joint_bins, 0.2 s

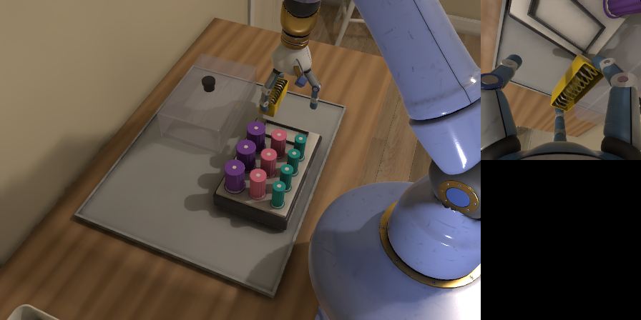R joints 15 44 -29 103 37 41 -74, 454 -270 112, 6 3 -100, 98 16 6, 116, tips 0 -73 147, 56 29 149, -55 29 149. Torso joints 567. Base. Camera 144 424 780, 34 -54 -77, -85 -52 -1

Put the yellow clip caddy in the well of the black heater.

141 121 143 131 118 129 83 181 128 128 128 128 128 128 128 128 128 128 128 128 128
